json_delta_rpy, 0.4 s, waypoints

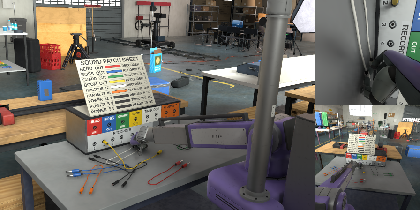R 846 45 3, 32 -66 -68, 90 43 0, 0, tips 18 36 104, 19 58 104, 7 32 75, -8 29 68, -17 31 59. Base. Camera -653 910 751, 81 -52 -28, -53 -85 4

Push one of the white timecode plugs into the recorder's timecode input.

{"arm": {"position": {"x": -3.4, "y": -0.3, "z": 7.7}, "rotation": {"roll": 0.0, "pitch": 0.1, "yaw": 0.7}, "thumb": {"thumb_x": 0.7, "thumb_y": 2.3, "thumb_z": -2.0}, "index": {"index_x": 0.5, "index_y": -5.1, "index_z": -2.3}, "middle": {"middle_x": 0.0, "middle_y": 0.7, "middle_z": -1.6}, "ring": {"ring_x": 0.0, "ring_y": 0.1, "ring_z": -3.5}, "little": {"little_x": 0.6, "little_y": 0.1, "little_z": 0.6}}, "base": {"forward": -0.2, "left": 0.0, "turn_left": 0.0}}
